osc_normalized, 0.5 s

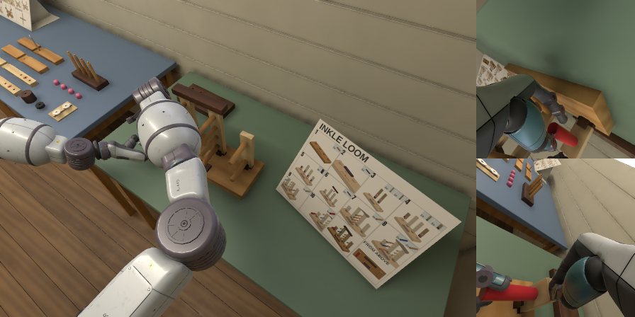R 780 423 928, 33 10 -94, 19 97 17, 0, tips 17 53 152, 25 64 155, 9 56 78. L 689 393 873, 94 33 1, -30 81 51, 3, tips 4 -40 153, 41 -71 154, 9 -56 87. Base. Camera 526 -345 1637, 36 47 -81, 77 -64 -3

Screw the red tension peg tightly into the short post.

[0.000, 0.000, 0.000, 0.000, 0.000, 0.000, 1.00, 0.000, 0.000, 0.000, 0.000, 0.000, 0.000, 0.000, 0.000, 0.000, 0.004, 0.003, 0.001, 0.000, 0.000, 0.000, 0.89, 0.098, -0.019, -0.005, -0.081, 0.025, -0.006, 0.000, 0.000, 0.000, 0.000, 0.000, 0.000]
